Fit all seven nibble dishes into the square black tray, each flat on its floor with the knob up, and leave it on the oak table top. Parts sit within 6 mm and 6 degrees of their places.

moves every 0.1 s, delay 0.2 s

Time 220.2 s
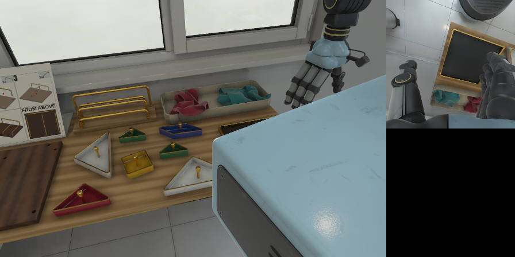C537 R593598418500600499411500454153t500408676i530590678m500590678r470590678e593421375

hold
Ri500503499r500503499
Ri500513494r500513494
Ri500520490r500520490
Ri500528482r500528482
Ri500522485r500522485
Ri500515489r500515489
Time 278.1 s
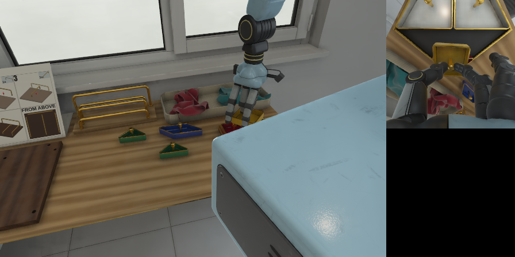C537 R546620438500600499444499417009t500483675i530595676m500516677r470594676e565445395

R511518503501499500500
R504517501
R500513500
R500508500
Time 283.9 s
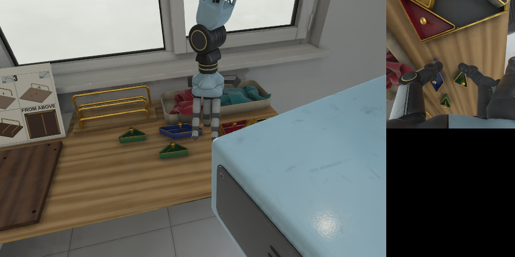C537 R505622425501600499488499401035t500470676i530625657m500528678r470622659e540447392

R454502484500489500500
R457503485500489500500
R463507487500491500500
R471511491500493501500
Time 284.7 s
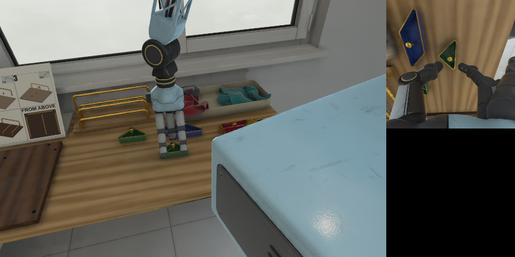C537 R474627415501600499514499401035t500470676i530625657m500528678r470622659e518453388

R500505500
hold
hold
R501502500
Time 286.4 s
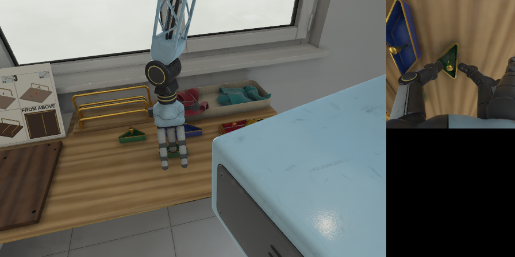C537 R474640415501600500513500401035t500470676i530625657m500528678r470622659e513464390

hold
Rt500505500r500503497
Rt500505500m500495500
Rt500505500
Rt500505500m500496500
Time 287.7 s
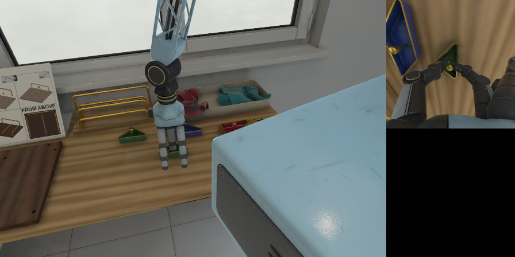C537 R474640415501600500513500401014t500478676i530625657m500515678r470621661e513464390

Ri500492506m500473487r500493505
Ri500492506r500495504
Ri500492506r500496503
Ri500492505r500495503
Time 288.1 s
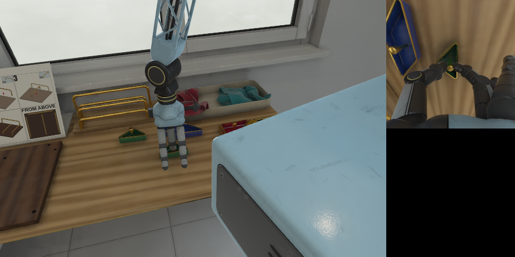C537 R474640415501600500513500401010t500482675i530617663m500514677r470613667e513464390

Ri500492505r500497502
R501497500i500493504
R501493500i500492504r500497502
R500488500499500500500
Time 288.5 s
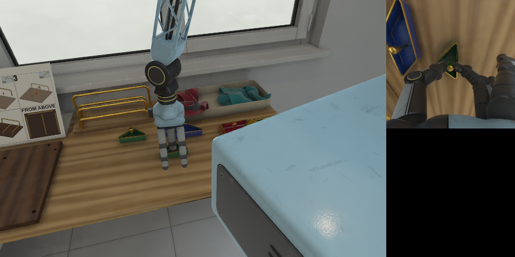C537 R474640415501600500513500401010t500482675i530607670m500514677r470607671e513464390

R500484500i500494503r500498501
R501479500i500494503e504482495
R500474499
R502468500500502500500r500498501
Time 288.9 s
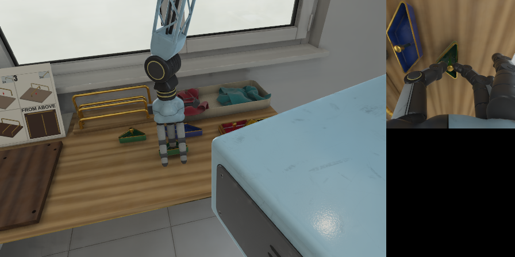C537 R475636415501600499513499401010t500482675i530599674m500514677r470605672e515461390

R508468501500505500500
R516475503500510500500
R524486503500514499500r500497501
R528494504500517499500
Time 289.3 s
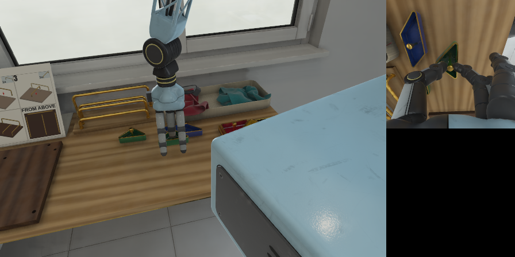C537 R476624416500600500510500400010t500482675i530595676m500514677r470604672e518450387

R529498503499518500500r500497501
R530498504499518500500r500496502
R530499503500517500500r500495502
R529500503500517500500
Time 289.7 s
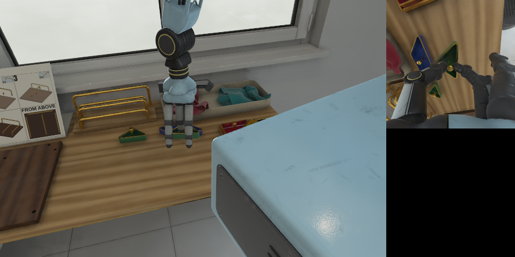C537 R487620417501600500487500401010t500482675i530595676m500514677r470601674e523445386

R528500502500517500500
R529499503500517499500
R529499504500517499500
R529500503500517500500
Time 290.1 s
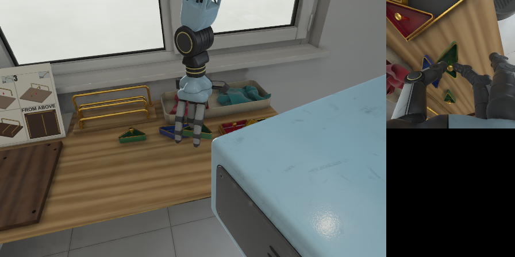C537 R499620418500600499463499407010t500482675i530595676m500514677r470596676e528443387

R529500503500518500500
R530499504500518500500
R529499503500517500500
R528500503500517500500
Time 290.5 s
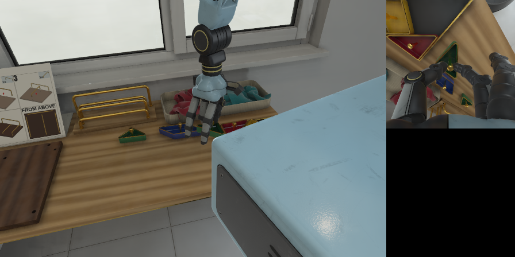C537 R511620419500600499440500420010t500482675i530595676m500514677r470595676e533441388

R528500503500517500500
R528499503500517499500
R529499503500517499500
R528499503500517500500
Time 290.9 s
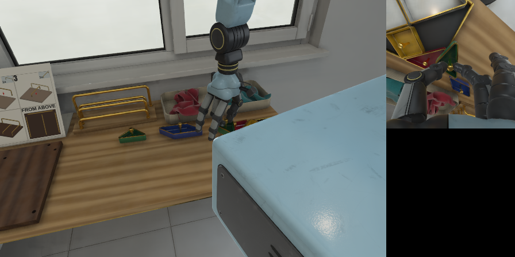C537 R523620421500600499422500437010t500482675i530595676m500514677r470595676e539441389

R529499503500518500500
R530500503500518500500
R529501503500517500500
R526505503500515500500
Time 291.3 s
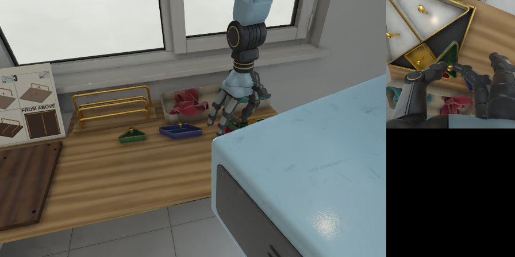C537 R535620422500600499409500459010t500482675i530595676m500514677r470595676e546440390

R522509503500514500500
R515516502500509500500
R508520501500505500500
R503520500
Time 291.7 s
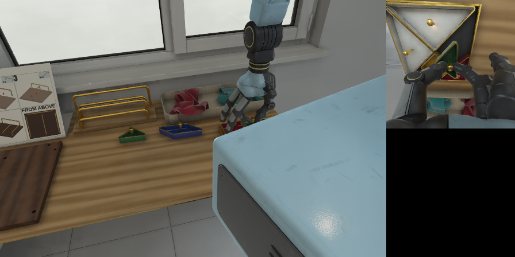C537 R546622423500600499402500481010t500482675i530595677m500514677r470595676e553441392

R500516499
R499510499
R500506499
hold
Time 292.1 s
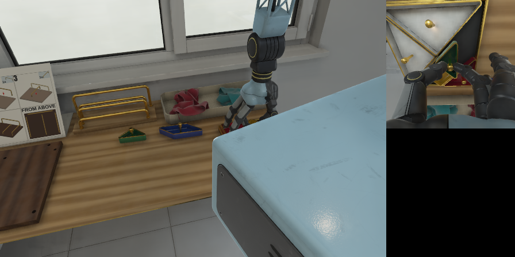C537 R548630423500600499401500485010t500482675i530595677m500514677r470595676e554448396

hold
R500500500
hold
hold
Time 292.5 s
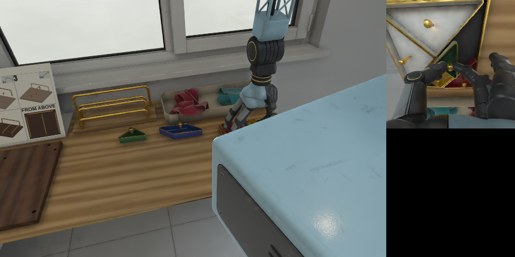C537 R548632423500600499401500485010t500482675i530595677m500514677r470595676e553450396

R500500499500500501500
R500500498501500502500
R501502498501500502500
R501503499
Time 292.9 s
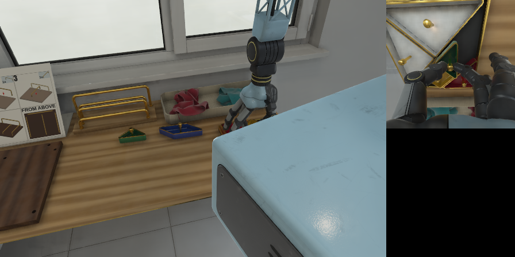C537 R548632423499600499401499485010t500482675i530595677m500514677r470595676e554450396

R500505499500500501500
R500507500
R501508500
R500509500
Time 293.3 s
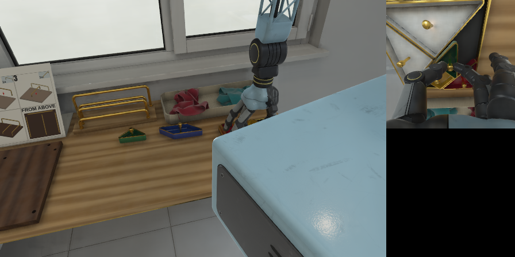C537 R548633422497600500401497485010t500482675i530595677m500514677r470595676e557451397

R500509500
R501508500
R501506500
R500504500
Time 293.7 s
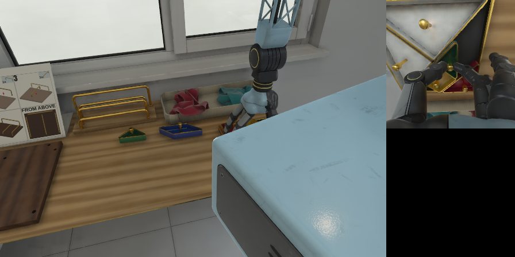C537 R548637423497600500401497485010t500482675i530595677m500514677r470595676e557455399

hold
hold
R500501500t500513495m500480491r500499500
Rt500505499m500493498r500499500
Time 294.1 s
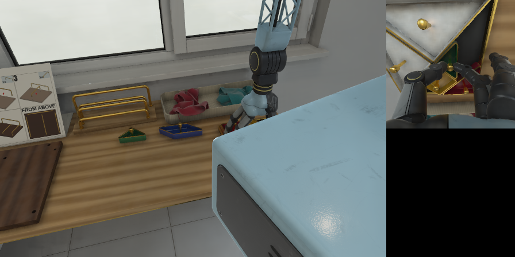C537 R549639423497600500401497485010t500481675i530595677m500515677r470594676e557456399

Rt500499500m500500501r500501500
Rm500501500r500501500
Rt500499500
Rt500499500m500500499
Rt500497499m500502499
Rt500492500i500510495m500508500r500509495
Rt500491500i500517491m500511500r500517491
Rt500494501i500521487m500508501r500517490
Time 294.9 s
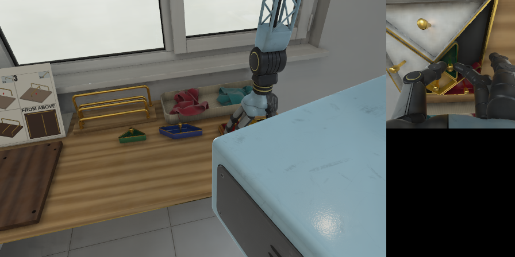C537 R549639423497600500401497485015t500479675i530595677m500517677r470596676e557457399

Rt500498501i500519487r500516489
Rr500513490
Ri500509493r500511491
Ri500505496m500499500
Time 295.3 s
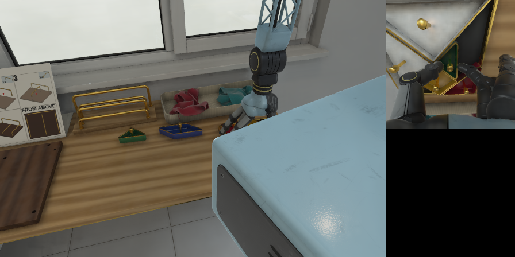C537 R549639423497600500401497485031t500472676i530615665m500526678r470613666e557457399

Rr500504497
hold
Rt500500499i500501499
R500499500t500499499m500502500
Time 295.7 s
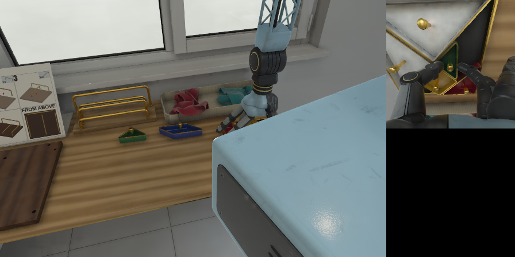C537 R549639423497600500401497485031t500472676i530623658m500526678r470624657e557457399

R500496500500500499500t500498499i500502498m500503500
R499492500499500497500t500498500
R499487500
R500482500
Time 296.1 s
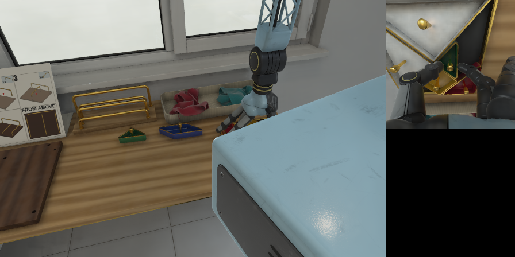C537 R549639423498600500401498485032t500471675i530623659m500527678r470625657e556456399

R501475500
R497471501500499500500
R483473505500495500500e489478488
R470479509500492500500
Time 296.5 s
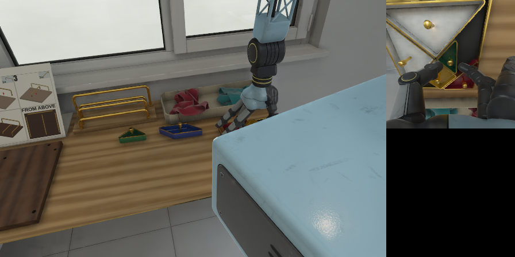C537 R549631423500600499401500485035t500470676i530623659m500528678r470625657e554449396

R460488514500489500500
R456495515499487500500
R454499515499487500500
R453500515500487500500
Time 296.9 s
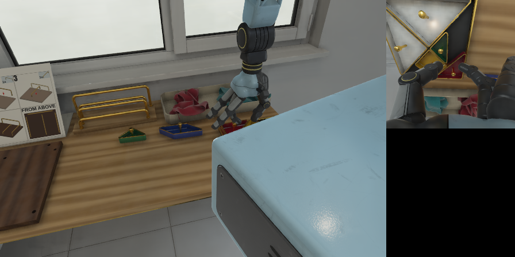C537 R538622426500600500403499475035t500470676i530623659m500528678r470625657e548443392

R453500515501487500500
R454500515501487500500
R454500515500487500500
R453500515500487500500
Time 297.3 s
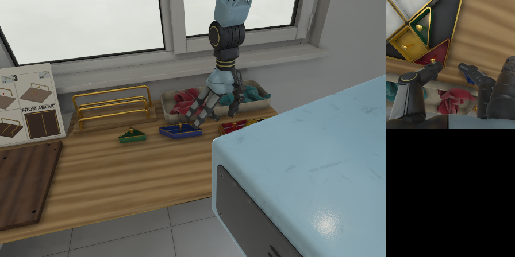C537 R519622433500600499410500457035t500470676i530623659m500528678r470625657e537446392

R453500515500487500500
R453500515501487501500
R456502514501488501500e480516499
R460504512500489501500
